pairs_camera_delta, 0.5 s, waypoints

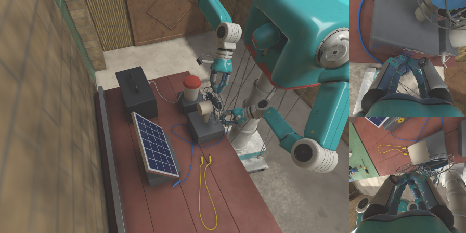R 171 -108 776, -11 90 42, 73 -21 64, 0, tips 0 -4 123, 6 0 122, 0 4 123, -6 0 124. L 242 17 973, -75 23 62, -63 -54 -56, 1, tips 0 2 120, 6 0 123, 0 -12 122, -13 0 122. Base. Camera 848, -1 -60 -80

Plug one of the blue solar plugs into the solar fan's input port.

R: position x=+2 y=+7 z=+9 rotation rx=+0.7 ry=+0.3 rz=-0.4 thumb thumb_x=+0 thumb_y=+30 thumb_z=-26 index index_x=-38 index_y=+0 index_z=-39 middle middle_x=+0 middle_y=-39 middle_z=-41 ring ring_x=+40 ring_y=+0 ring_z=-42 | L: position x=-12 y=+3 z=-2 rotation rx=+0.0 ry=-0.3 rz=+0.1 grip=-1 thumb thumb_x=+0 thumb_y=-23 thumb_z=-20 index index_x=-37 index_y=+0 index_z=-39 middle middle_x=+0 middle_y=+35 middle_z=-33 ring ring_x=+35 ring_y=+0 ring_z=-32 | base forward=+0 left=+0 turn_left=+0.0
